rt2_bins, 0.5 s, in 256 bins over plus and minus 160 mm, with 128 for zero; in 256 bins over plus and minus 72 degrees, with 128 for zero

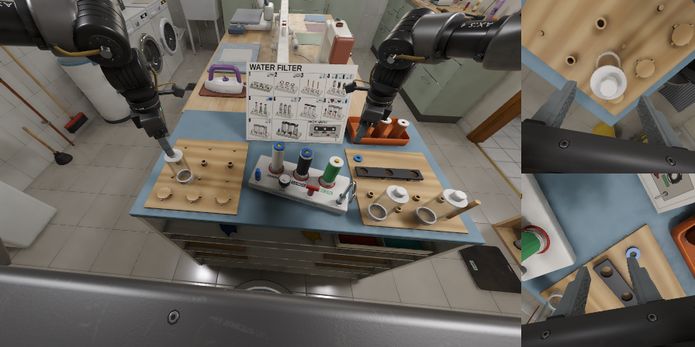R 630 -282 1040, -1 0 -100, 93 -37 -1, 47. L 507 318 1071, 0 0 -100, -87 -50 0, 77. Camera 123 6 1465, 59 5 -80, 9 -100 0

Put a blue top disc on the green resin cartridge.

0 145 87 73 129 127 123 147 128 128 128 128 128 128 77
